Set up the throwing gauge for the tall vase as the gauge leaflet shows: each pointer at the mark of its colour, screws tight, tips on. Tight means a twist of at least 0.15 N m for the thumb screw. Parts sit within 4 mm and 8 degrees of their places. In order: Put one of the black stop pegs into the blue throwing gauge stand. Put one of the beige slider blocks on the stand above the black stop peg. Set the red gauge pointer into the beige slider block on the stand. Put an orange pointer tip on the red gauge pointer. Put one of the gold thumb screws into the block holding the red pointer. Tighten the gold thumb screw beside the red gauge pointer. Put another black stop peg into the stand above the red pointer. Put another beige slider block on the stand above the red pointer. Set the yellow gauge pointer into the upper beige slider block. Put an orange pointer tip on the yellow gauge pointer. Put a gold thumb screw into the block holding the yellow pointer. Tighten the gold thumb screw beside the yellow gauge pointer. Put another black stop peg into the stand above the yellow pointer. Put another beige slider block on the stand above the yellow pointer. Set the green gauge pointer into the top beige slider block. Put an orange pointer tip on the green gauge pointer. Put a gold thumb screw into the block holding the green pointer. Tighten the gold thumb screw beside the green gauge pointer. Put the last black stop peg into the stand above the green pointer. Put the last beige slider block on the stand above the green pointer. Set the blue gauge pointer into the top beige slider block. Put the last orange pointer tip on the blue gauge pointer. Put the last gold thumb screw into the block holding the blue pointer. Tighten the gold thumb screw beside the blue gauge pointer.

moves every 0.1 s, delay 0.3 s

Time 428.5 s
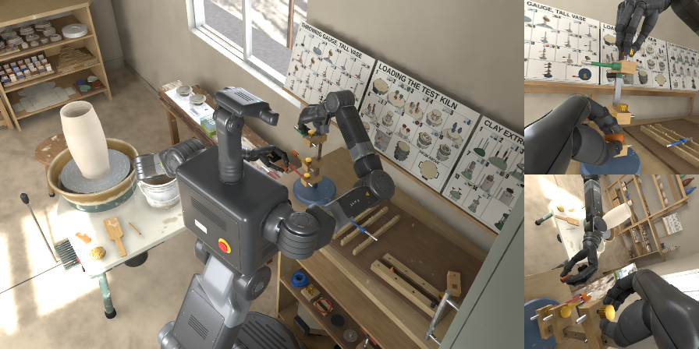C543 R546747581516594530409501542018t515530624i524563625m506562625r490543556l478542551e584735495 L522788581574551456433553448009t515465625i524441626m506440626r490458559l478460553e398773565

R500503498
R500502498
hold
Lt501493498l501500501
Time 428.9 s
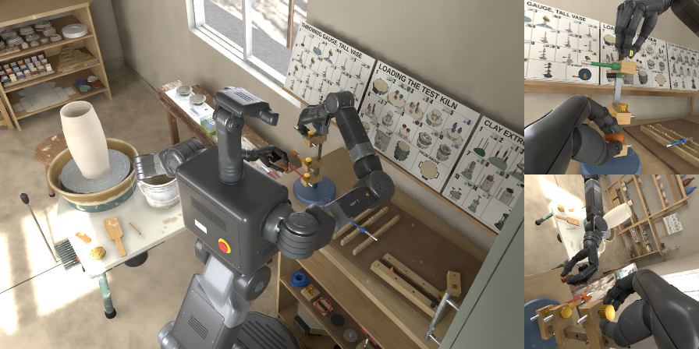C543 R546748581516594530409501542018t515530624i524563625m506562625r490543556l478542551e584736494 L522788581574551456433553448009t515465625i524441626m506440626r490458559l478460553e398773565

Rt501512497i499495499m499492497
Rt501510498i499496499m499493497
R501499499500501500500t501508498i499497499m500494498
R501499499500504500500e502497498
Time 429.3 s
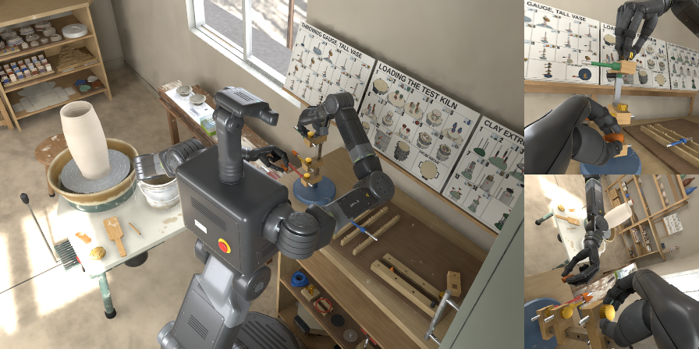C543 R546748581516594530409501542018t515530624i524563625m506562625r490543556l478542551e584736494 L522788581574551456433553448009t515465625i524441626m506440626r490458559l478460554e398773565

R500499499501513499500t501507498m500495498
R499499499503525499500
R499500499504533498500
R499500499504536498500t500506499
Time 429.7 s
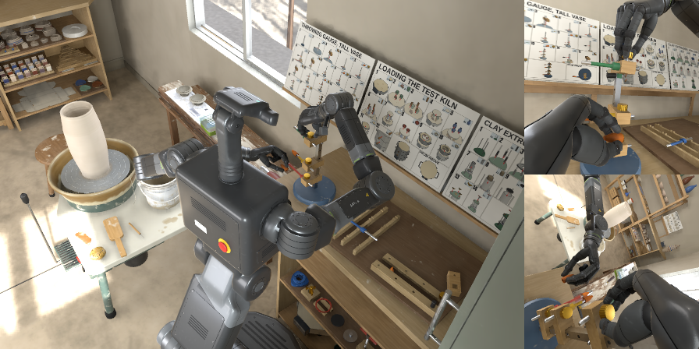C543 R546748581516594530410501543018t515530624i524564625m506562625r490543556l478542551e585736494 L522788581574551456433553448009t515465625i524441626m506440626r490458559l479460554e398773564

R499499500503537497500i500497499
R499499501502537497500t500507498
R499499501502537497500t500506499
R500499501502537496500
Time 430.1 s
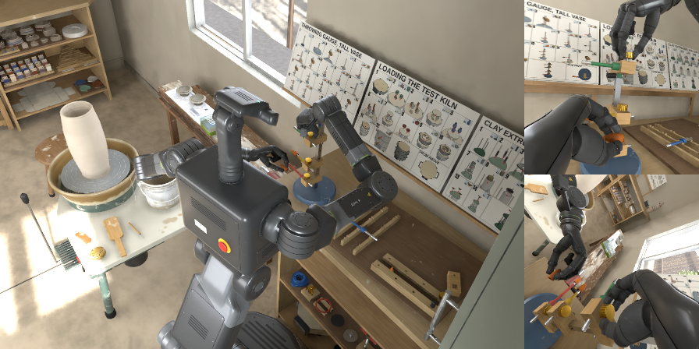C543 R546748581530592524436501577019t515530624i524564625m506562625r490543556l478542551e586735493 L522788581574551456433553448009t515465625i524441626m506440626r490458560l479460554e398773564

R500499500502530496500
R500499500501519497500i499498500
R501499499t500503499i500499500m500498499
R501499498500499500500t501500500i500500499m500499500
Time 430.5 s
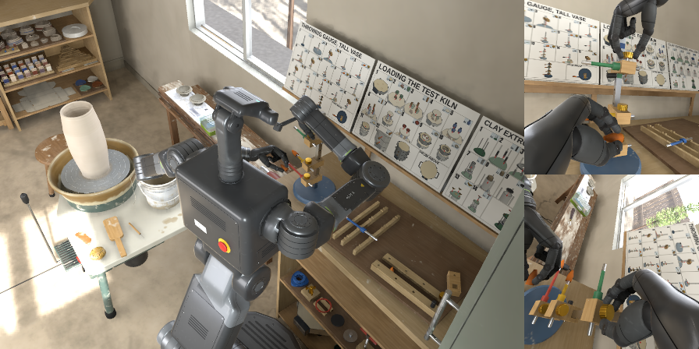C543 R546748581543590507483501598019t515529624i524564625m506562625r490543556l478542551e580730500 L522788581574551456433553448009t515465625i524441626m506440626r490458560l479460554e398773564

R502500497500485500500t500499500i500501500m500501500
R502500496500467500500t500499500i500502500m500502500
R502500495500454501500t500498500i500502500m500503500
R502499494500448501500t500497500i500503500m500503500
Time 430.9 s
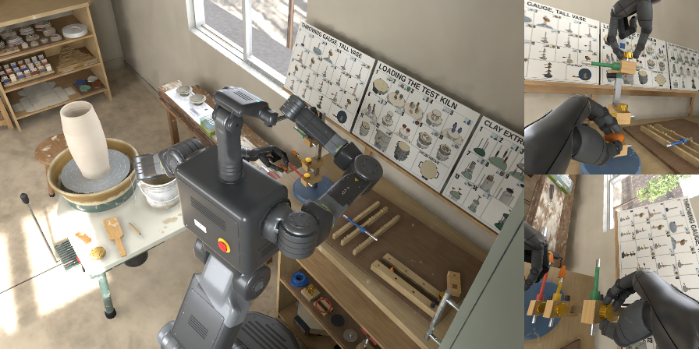C543 R546748581546589500499500600020t515528624i524564625m506562625r490543556l478542551e577729503 L522788581574551456433553448009t515465625i524441626m506440626r490458560l479460554e398773565

R502499495500448501500t500498500
R502498497501448501500m500501500
R503498498501448501500
R503498498501448501500
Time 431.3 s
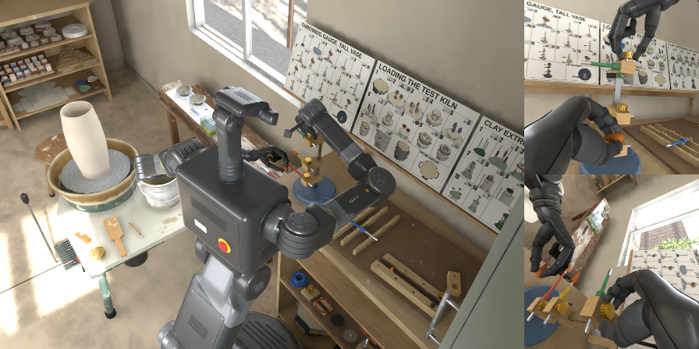C543 R546749581539589524446501584025t515526624i525568625m506565625r490543556l478542551e586733493 L522788581574551456433553448009t515465625i524441626m506440626r490458560l479460554e398773564

R503499498500448501500i500499500
R503499499500448501500
R502498499500457501500t500505500i499496500r500497510l501497509
R501498499500475501500i499496500
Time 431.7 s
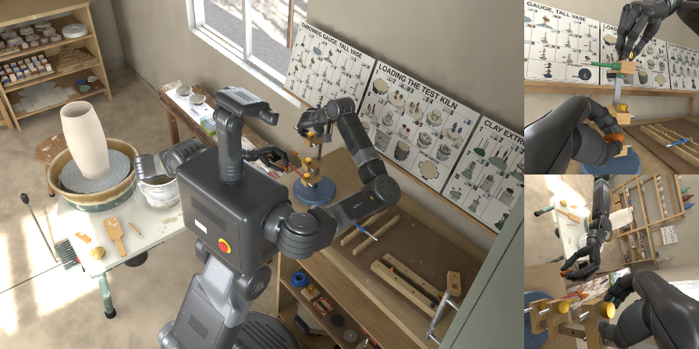C543 R547749581513589543404501527027t515525624i524569625m506566625r490543556l478542551e587736491 L522788581574551456433553448009t515465625i524441626m506440626r490458560l479460554e398773564

R501498498501489500500t500505500i500496500
R501499498501496499500t500504500i500501500
R501499498500500499500t500502499i500499499m500499499
R500499498500504500500t501506498i499496499m500497499r500500498l500501498
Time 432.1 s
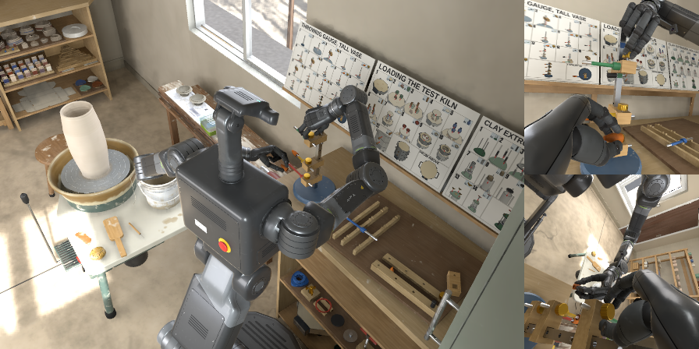C543 R546749581486589543405499470023t515529624i524566625m506566625r490540564l479539558e579732500 L522788581574551456433553448009t515465625i524441626m506440626r490458560l479460554e398773564

R499499498500514500500t501506498i499495499m500496499r500500497l501500497
R498499498500529499500l501500497
R497499497500539500500t501506498i499495499r500500497l501501497
R497499497501542500500t501507498r500500497l501500497e521506476
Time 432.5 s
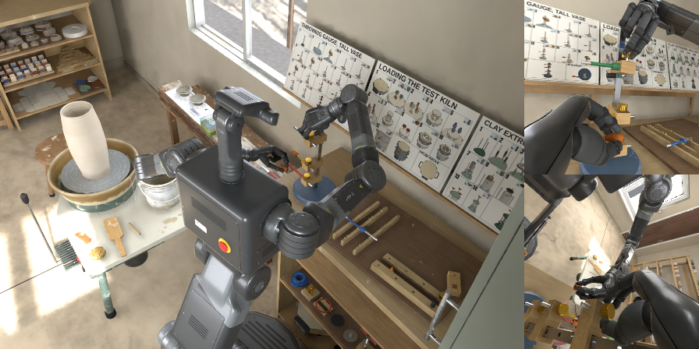C543 R546749581485589543405500468020t515531624i524566625m506566625r490540565l479539559e579732501 L522788581574551456433553448009t515465625i524441626m506440626r490458560l479460554e398773564

R497499498501543500500t501508498m500497499l500500498
R497499499500543500500t501509498i499494499m500496499r500501497l500500498
R497499500500543501500l500500498
R498499500501543500500r500501497l500501498
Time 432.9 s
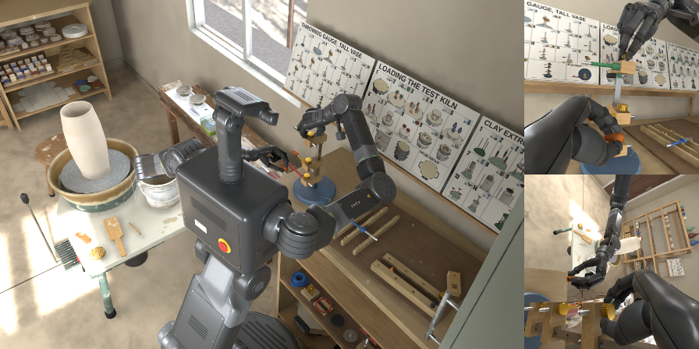C543 R546749581508589544401501516019t515531624i524565625m506565625r490540561l479540555e586736492 L522788581574551456433553448009t515465625i524441626m506440626r490458560l479460554e398773564

R498499501501543500500m500497499
R499499501501543500500
R499499502500543500500r500501499l500501499
R500499502500543500500
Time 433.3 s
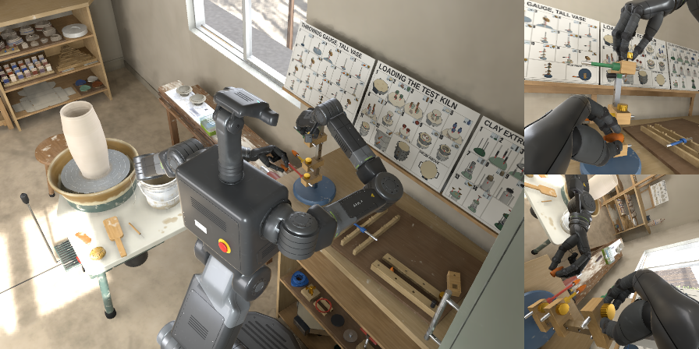C543 R546749581532589532428501569019t515531624i523565625m506564625r490541558l479540553e589733490 L522788581574551456433553448009t515465625i524441626m506440626r490458560l479460554e398773565

R500499501500536500500
R501499500501522499500r500501499l500501499
R501499499500510499500
hold
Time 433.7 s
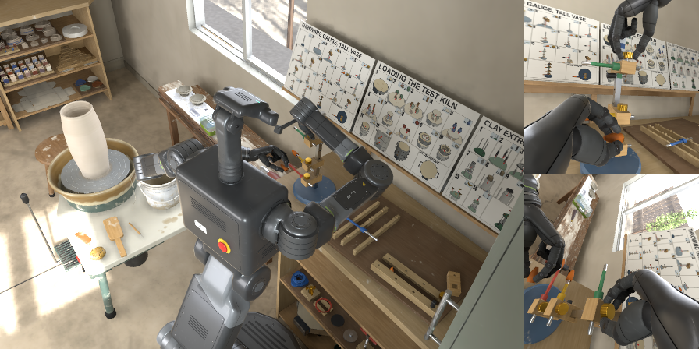C543 R546749581544589508481500598019t515531624i523565626m506564625r490542557l478541551e581728499 L522788581574551456433553448009t515465625i524441626m506440626r490458560l479460554e398773565

hold
hold
hold
L500492509496502502500
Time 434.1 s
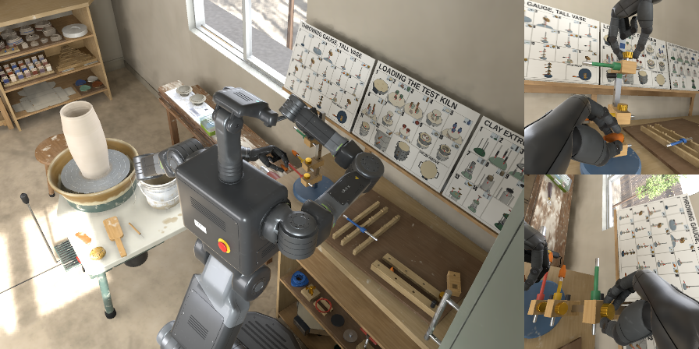C543 R546748581546589499501500600019t515531624i523565626m506564625r490543556l478542551e577726503 L522788581574551456433553448009t515465625i524441626m506440626r490458560l479460554e398773565

L499484520491504504500
L499480529488506506500
L499480532486507507500
L499477534485506508500
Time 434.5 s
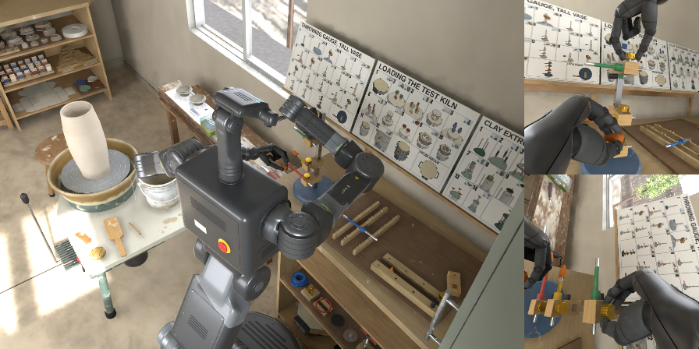C543 R546748581546589499501500600019t515531624i524565626m506564625r490543556l478542550e577726503 L522786583572550453431550448009t515465625i524441626m506440626r490458560l479460554e398772566

L500474535485506508500
L502470536486505508500
L504467535486505507500
L507468529488504507500e525478523
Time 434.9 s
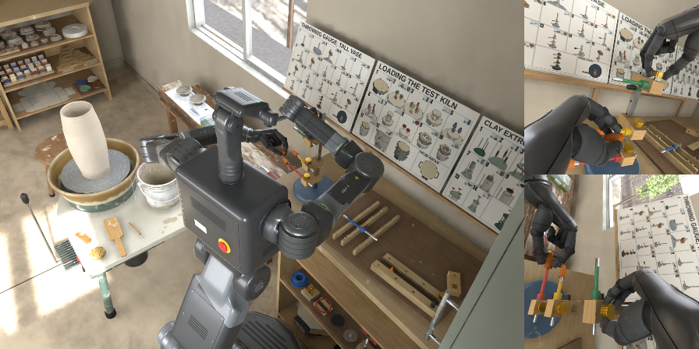C543 R546748581546589499501500600019t515531624i523565626m506564625r490543556l478542550e577726503 L521778596562546437422531446009t515465625i524441626m506440626r490458560l479460554e403762578

L509471523489504506500e521465524
L509474515490503506500e516456523
L511478506491502505500e512456518
L511484497493501504500e509465512
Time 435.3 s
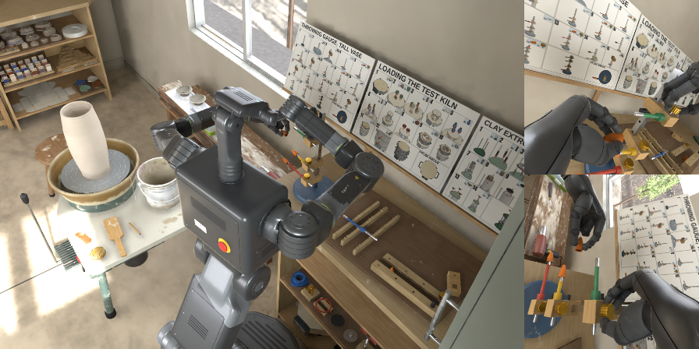C543 R546748581546589499501500600019t515531624i523565626m506564625r490543556l478542550e577726503 L523765610553538424416513448009t515465625i524441626m506440626r490458560l479460554e413755587

L510492490e503480505
L508497488e501491502
L504499491500500501500
hold
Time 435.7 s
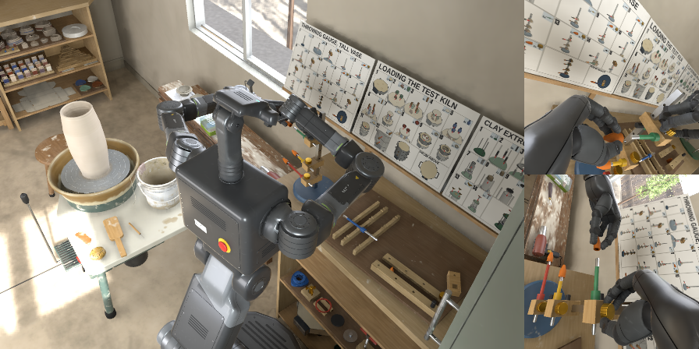C543 R546748581546589499501500600019t515531624i523565626m506564625r490543556l478542550e577726503 L527758612548532418414501449009t515465625i524441626m506440626r490458560l479460554e419738595

hold
hold
hold
L501498498
L501498497
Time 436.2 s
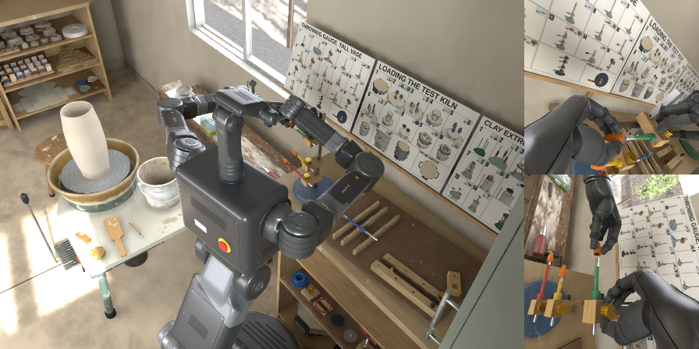C543 R546748581546589499501500600019t515531624i523565626m506564625r490543556l478542550e577726503 L528757609548532418414500449009t515465625i524441626m506440626r490458560l479460554e419736595

L501498497
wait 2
L501498497501499500500
L501497495502498501500e496492500
L501497494502498501500e496492500
L501498495e498496500
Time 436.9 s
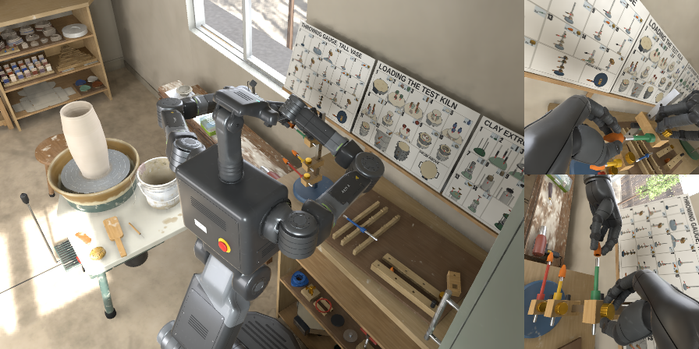C543 R546748581546589499501500600019t515531624i523565626m506564625r490543556l478542550e577726503 L529757609548532418414500449009t515465625i524441626m506440626r490458560l479460554e419736595

L502499496e499497500
L502499496e500499500
hold
L501499496
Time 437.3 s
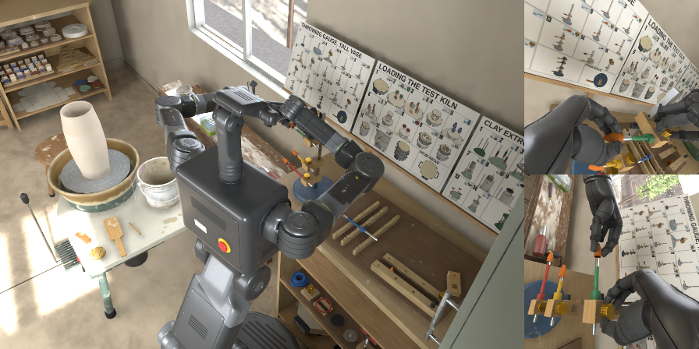C543 R546748581546589499501500600019t515531624i523565626m506564625r490543556l478542550e577726503 L529757608549534420415500448009t515465625i524441626m506440626r490458560l479460554e418733595

hold
L501498497
hold
hold
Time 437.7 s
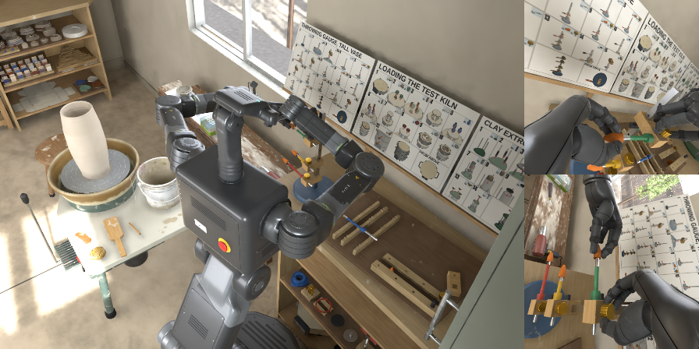C543 R546748581546589499501500600019t515531624i523565626m506564625r490543556l478542550e577726503 L530757607549534420415500447009t515465625i524441626m506440626r490458560l479460554e418733595

hold
Rt500515495i499491497m500495498l501500501 L502499497t502489497i499505498m500506498
Rt501521493i499488496m500492497 L502499496t502484495i499508497m500508497r500500499l500499499
R500499499t501521492 L502499495t502481494i499509497m500509497r500500498l500499498
R500499500t502523492i498487496m500491497 L502499494t503479492i498510496m500510496r500499497
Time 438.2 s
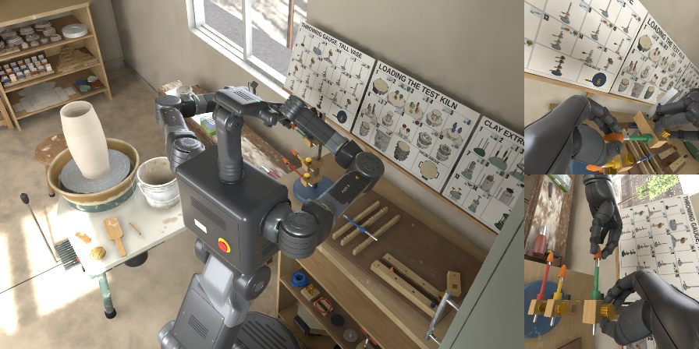C543 R546748581546589499501500600019t515531624i523565626m506564625r490543556l478542550e577726503 L530757607549534420415500447009t515465625i524441626m506440626r490458560l479460554e418733595

R499499500i498488496 L503499494t503477491i498510496m499511495l500499498
R499499501m500492497 L503498493t503475490i497511496m499513494
R499499501 L504498493t503476490e501496501
R498499501 L504499493r500500499
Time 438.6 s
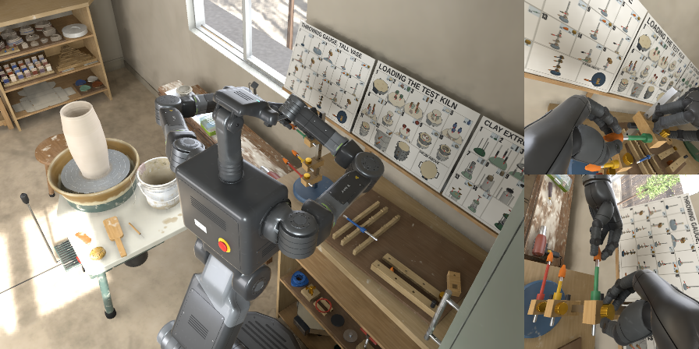C543 R546748581546589499501500600017t515531624i524563625m506563624r490543556l478542551e577726503 L530757606550534420415500447007t515464625i524443625m507441626r490457557l478459552e418733595

hold
R499499500 L503500494
R500499499 L502499495
R501499498 L501499497
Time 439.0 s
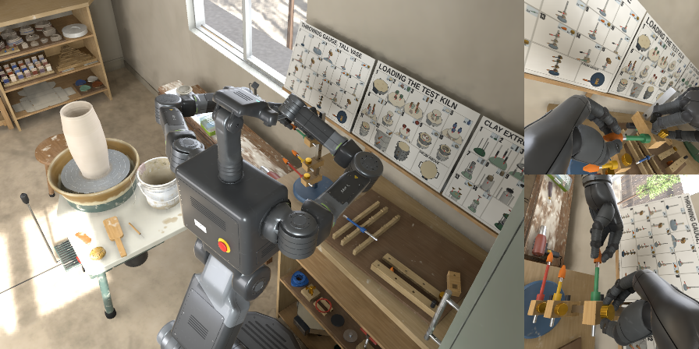C543 R545749581546589499502501600017t514530624i524563625m506562625r490543556l478542551e577726503 L531757605550534420415500447006t515463624i523443625m506441626r490457556l478458551e418732595

R501499497 L500499498
R502499496
Rt504524491 L500499499
Lt501483494i499508497m500509496
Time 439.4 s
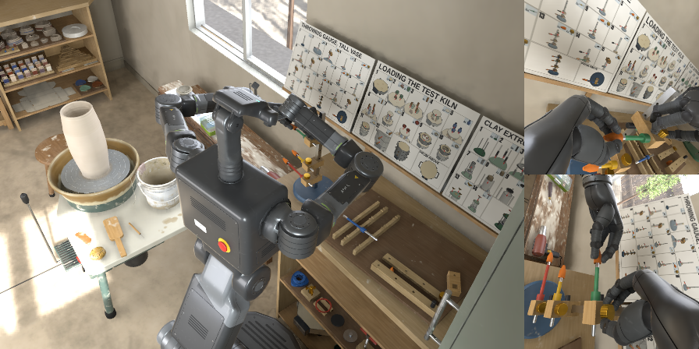C543 R545748581546589499501501600017t514531624i524563625m506562625r490543556l478542551e577726503 L531757605549534420415500447006t516463624i523443625m506441626r490457556l478458551e418732595

hold
hold
hold
R500499498500497500500t502517494i498491497m499494497 Lt500484494i498507497m499508496
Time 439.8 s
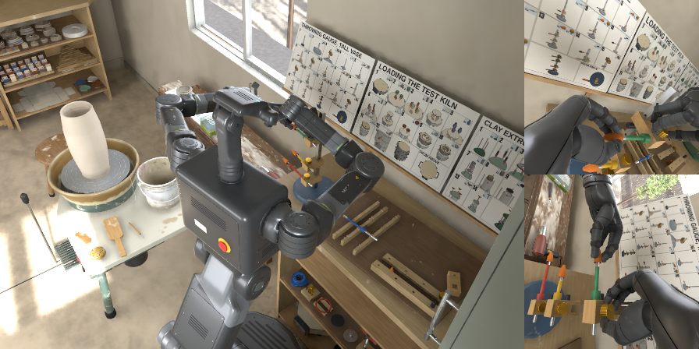C543 R546748581546589499501500600017t515532624i524564625m506563625r490543556l478542551e577726503 L531757605549534420415500448007t516463625i524443625m506441626r490457556l478458551e418732596

R500499498500491500500t501506498i499497499m500498499 L500497499500501500500t500487496i498506498m499507497
R501499497500476500500t500499500i500501500m500501500 L501497499t500488496i498505498
R502499496500460500500t499499500 L501496499500501500500t500489496
R503499495500451501500t499498500i500501500m500502500 L501497498t499490497i499505498m500506497
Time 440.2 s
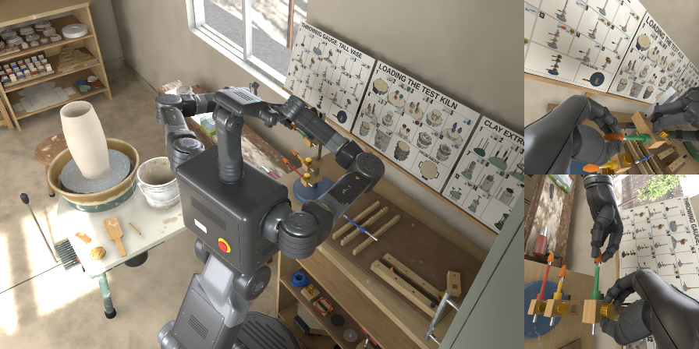C543 R546748581546589501498500600017t515531624i524564625m506563625r490543556l478542551e578726502 L531757605549534420415500448007t516463625i524443625m506441626r490457556l478458551e418732596

R503499494500448501500t499498500i500502500m500503500 L501498498501501500500
R502499495500448501500t500497500i500503500m500503500 Lt499491497i499504499m500505498
R502499497500449501500m500502500 L500498498500500500500t500490497
R503499498501449501500
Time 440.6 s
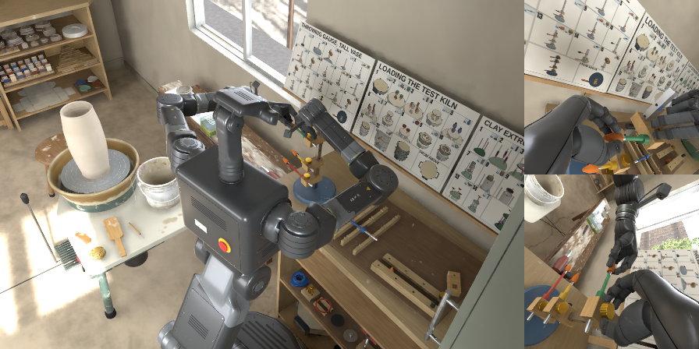C543 R546749581539589524446501584023t515529624i524568625m506565625r490543556l478542551e586730494 L531756605548534419414500449008t515464625i524443625m506441626r490457556l478458551e419732596

R503499499501448501500t500498500r500500501
R504498499500449501500i500499500r500500503l500498503 Lt500491498
R503498499500451501500t500502500i499498500m500498500r500497510l500497508
R501498499500465500500t500504500i499495500m500496500
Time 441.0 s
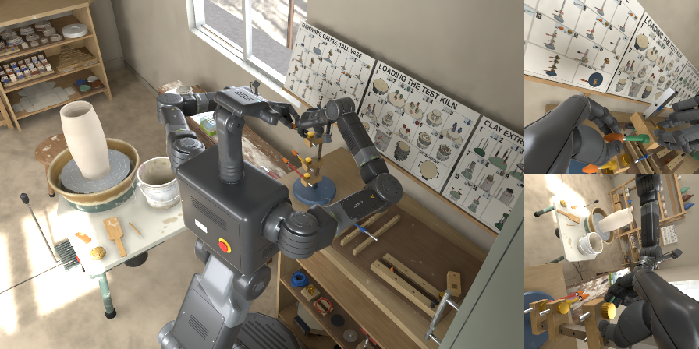C543 R546749581517589542407501535027t515527624i525570625m506568625r490543556l478542551e589735489 L531756605548534419414500449008t515464625i523442625m506441626r490457556l478458551e419732596

R499498498500482500500
R500498498500493499500t500504500i500495500m500496500
Ri500501500m500496500
R501499498500503500500t500499500m500498500 L500499498
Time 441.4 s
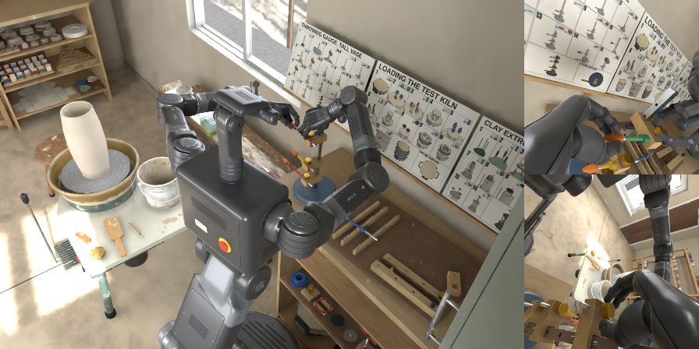C543 R547749581487589544404500473024t515528624i524568625m506566625r490540565l478539558e580732499 L531756605548534419414500449008t515465625i523442625m506441626r490457556l478458551e419732596

R500499498500509500500t500503499i499497499r500500499 L500499499t500491497
R499499497500521500500t501508498i499494499m500497498r500500497l501501498
R498499497500534500500t500506498
R498499497500541500500t501507498r500500497l501501497
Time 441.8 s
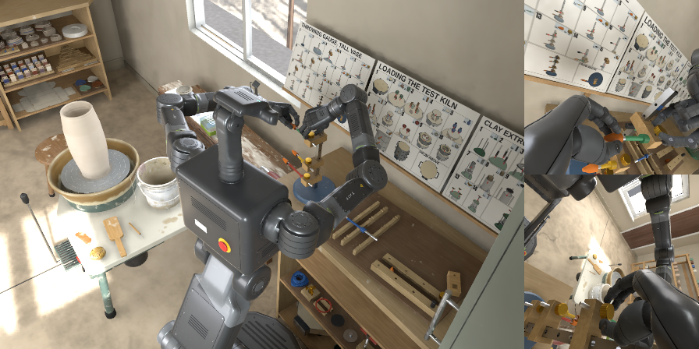C543 R546748581486589543405500470022t515529624i524567625m506564626r490540566l478539559e579731500 L531756605548534419414500449008t515465625i523442625m506441626r490457556l478458551e419732596

R498499498500543500500t501507498i500495499m500496499r500500497e518500479
R497499499501543500500t502508498r500500497l500500498
R497499499501544500500t502509498i499494498m500495498r500500497l500500498
R498499499501543500500r500500497l500500498
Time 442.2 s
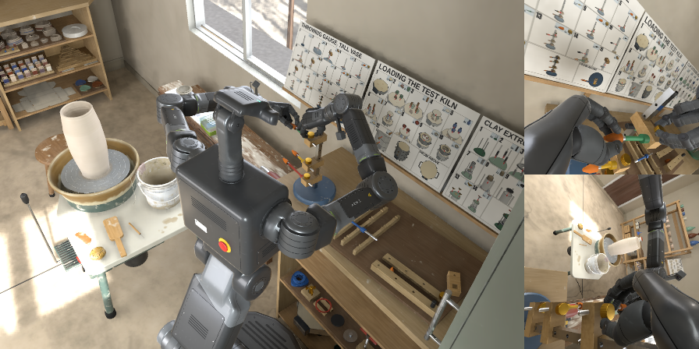C543 R546749581508589544401501516019t514530624i523565625m506564625r490540563l479540556e586735493 L531756605548534419414500449008t515465625i523442625m506441626r490457556l478458551e419732596

R498499500501543500500l500501498
R498498501500543500500r500501498l500501498
R499498501500543500500
R499499501501543499500
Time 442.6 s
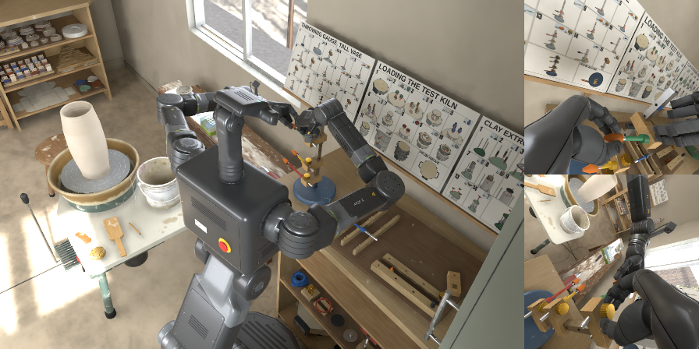C543 R546749581529589534423500564018t515531624i524565625m507563625r490540559l479540554e590732489 L531756605548534419414500449008t515465625i523442625m506441626r490457556l478458551e419732596

R499499501501540499500r499501499l500501499
R500498500501529499500
R500498499500515500500t501507498i499496499m500497499r500501499l500500499
R501498498500503500500t500502500i500499500m500499500r501500500l500499500
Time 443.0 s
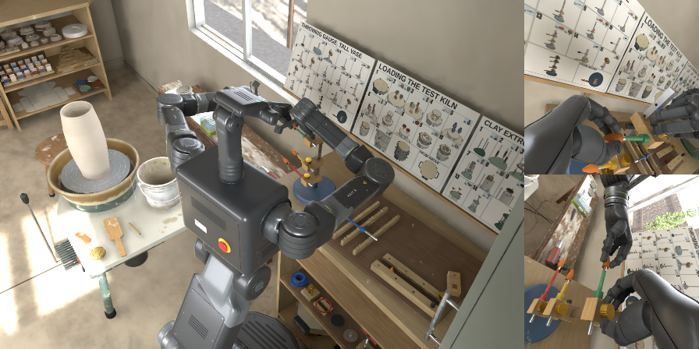C543 R546749581544589509481500598018t515531624i524565625m507563625r490541557l478541552e583726497 L531756605548534419414500449008t515465625i523442625m506441626r490457556l478458551e419732596

R501499497500493500500t500499500i500501500m500501500l500499501
R501499496500476500500t500499500i500501500m500501500r500499501
R501499495500460500500t500498500i500502500m500502500
R502499495500450500500t500498500i500502500m500503500
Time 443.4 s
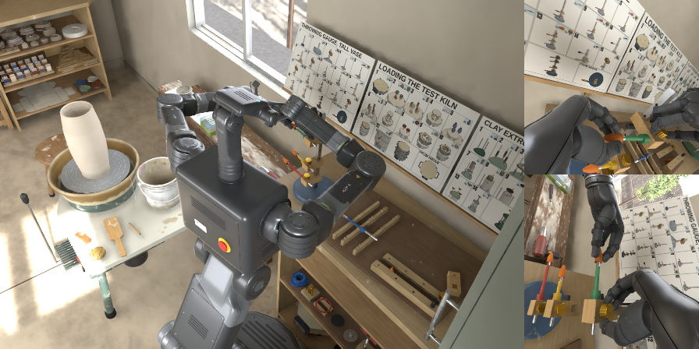C543 R546748581545589501499500600020t515530624i524565625m507563625r491541557l478541551e578724502 L531756605548534419414500449008t515465625i523442625m506441626r490457556l478458551e419732596

R502499495500448500500t500498500i500502500
R502499496500449501500
R502499497500450501500
R503499498501449501500
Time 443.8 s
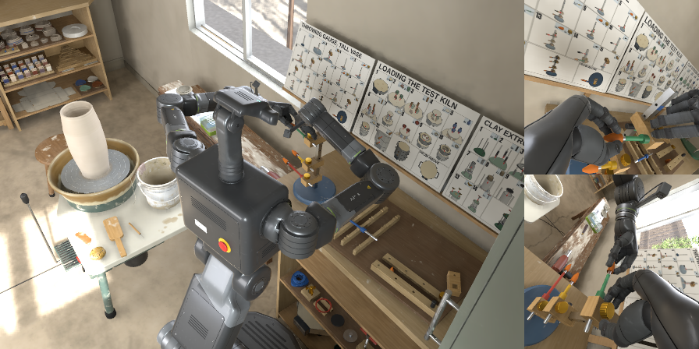C543 R546749581539589524446501584025t515527624i524568625m507566625r490541558l478541552e587728493 L531756605548534419414500449008t515465625i523442625m506441626r490457556l478458551e419732596

R503498498501449501500i500499500
R503498499500449501500i500498500
R503499499500450501500t500502500m500498500r500500509l501498507
R501499499500464501500t500504500i500495500m500495500
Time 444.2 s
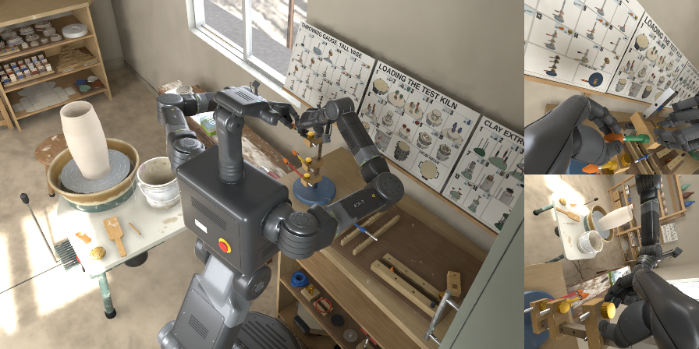C543 R547749581514589543404501529027t515527624i524569625m507567625r490541558l478541552e589733489 L531756605548534419414500449008t515465625i523442625m506441626r490457556l478458551e419732596

R500498499500481501500t500504500i500499500
R501498498500492500500t500504500i500501500m500495500
Rt500501500i500498500m500499500
R500499498500502499500t500505498i499495499m499497498r500500498l500500499
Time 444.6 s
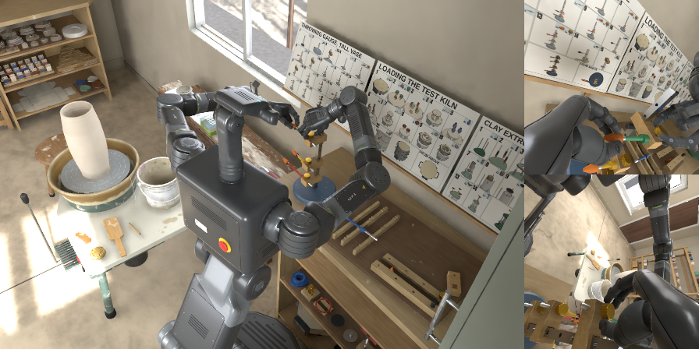C543 R546749581488589544404500474023t515528624i524567625m507566625r491540565l479539558e581731499 L531756605548534419414500449008t515465625i523442625m506441626r490457556l478458551e419732596

R499499498500507499500r500500497l501500497 Lt499491497i499503499
R499499498500520499500t500506498
R498499497500533500500m500497499r500500497l501500497e521509478
R498499497501541500500t501507498r499500497
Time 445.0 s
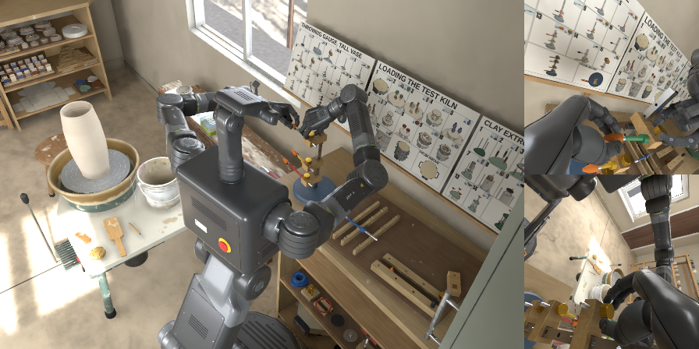C543 R546748581486589543405500469020t515530624i524565625m506564625r490541565l479539559e580730500 L531756605548534419414500449008t515465625i523442625m506441626r490457556l478458551e419732596

R498499498501543500500t501508498i500496499m500496499l500500498
R498498499501543500500t501509498i500495499r500500497l500500498
R497498499501543500500m500495498l500501498
R498499500501544500500i499494499r500501497l500501498
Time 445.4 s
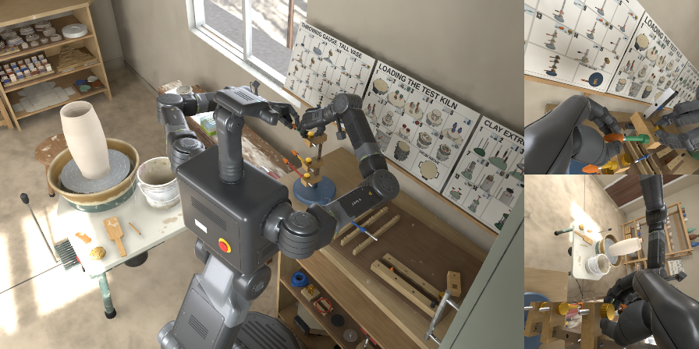C543 R546749581508589544401501515019t515531624i523565625m506564625r490540561l479539555e587733492 L531756605548534419414500449008t515465625i523442625m506441626r490457556l478458551e419732596

R498499500501543500500l500501498
R498498500501543500500r500501498
R499499501501542500500
R499499501500543500500r500501499l500501499
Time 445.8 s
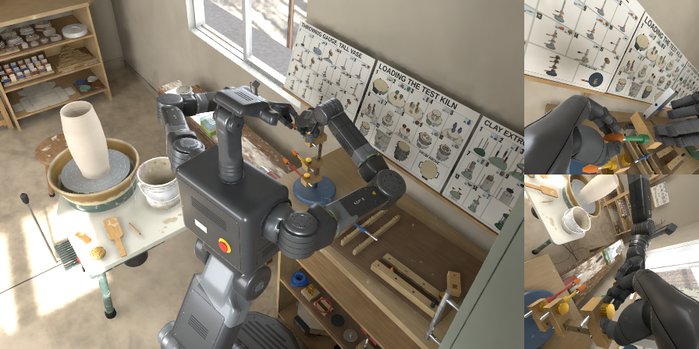C543 R546749581532589532427501569018t515531624i524565626m506563625r490541558l479540553e590730488 L531756605548534419414500449008t515465625i523442625m506441626r490457556l478458551e419732596

R499498501500542500500
R500498500501530500500
R500499499501516499500r499501499
R501499498500506499500
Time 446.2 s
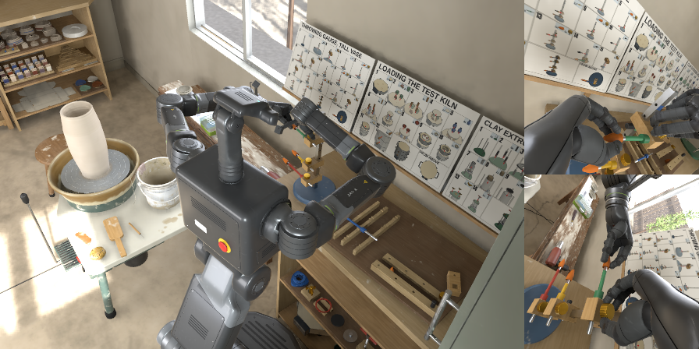C543 R546749581544589509480501598018t515531624i524565626m506563625r490542557l478541551e584725496 L531756605548534419414500449008t515465625i523442625m506441626r490457556l478458551e419732596

hold
hold
R500499498500500500500
hold
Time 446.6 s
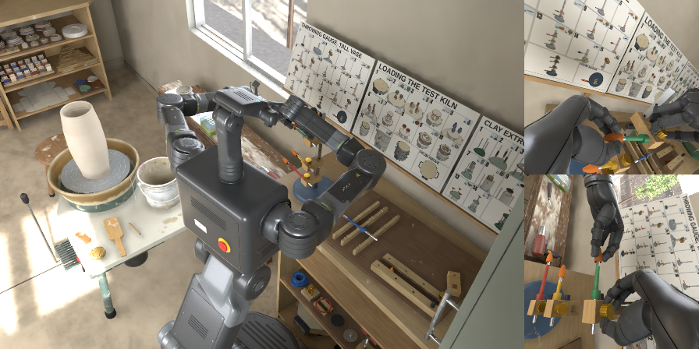C543 R546748581546589499501500600018t515531624i524565626m506563625r490543556l478541551e578723502 L531756605548534419414500449008t515465625i523442625m506441626r490457556l478458551e419732596

hold
R501499498500497500500t500505499i499497499m500498499e500497500
R501499498500491500500t500501500i500499500m500499500e506497495
R501499497500476500500t500499500i500501500m500501500
R501500495500460500500t500499500i500502500m500502500
R502498494500450501500t500498500i500502500m500503500
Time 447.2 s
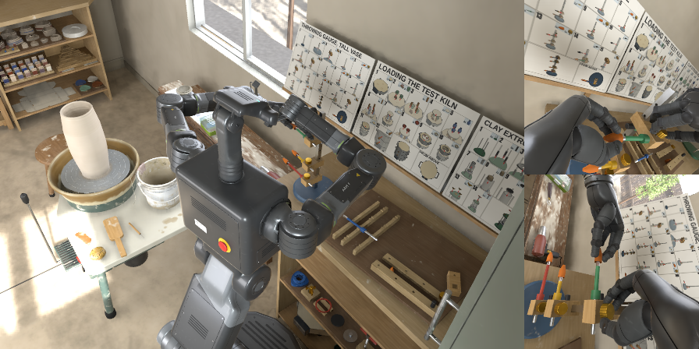C543 R546748581546589500500500600019t515530624i524565626m506563625r490543556l478541551e579722502 L531756605548534419414500449008t515465625i523442625m506441626r490457556l478458551e419732596

R503499495500448501500t500497500i500502500m500503500
R502499496500449501500i500502500
R502499497501450501500
R502499497501450501500m500501500
